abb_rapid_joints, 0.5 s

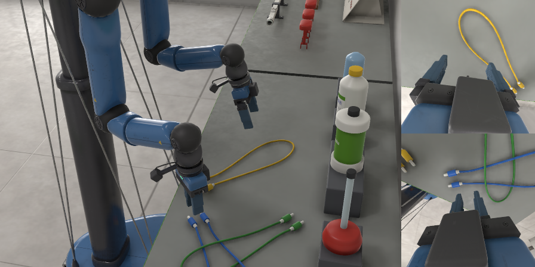R joints 32 -8 118 4 -109 -70, 339 -361 909, 4 4 -100, 64 -77 -1, 28. L joints -24 -8 117 -6 -95 23, 411 94 913, 27 0 -96, 0 -100 0, 94. Torso joints 759. Base. Camera 663 -1459 1909, -22 80 -56, 97 24 -3
T_ROB_R: MoveAbsJ [32.0,-8.4,118.3,3.7,-109.0,-70.3], vmax, fine, tool0;
T_ROB_R: g_MoveTo 27.9;
T_ROB_L: MoveAbsJ [-24.1,-8.2,117.3,-6.3,-94.6,22.7], vmax, fine, tool0;
T_ROB_L: g_MoveTo 94.0;
Set_torso [759.2];
Set_base [0.0,0.0,0.0];

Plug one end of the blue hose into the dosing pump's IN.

T_ROB_R: MoveAbsJ [32.9,-8.3,116.2,5.9,-108.3,-91.9], vmax, fine, tool0;
T_ROB_L: MoveAbsJ [-24.2,-8.1,117.2,-6.4,-94.7,22.7], vmax, fine, tool0;
Set_base [-0.1,-0.2,0.0];
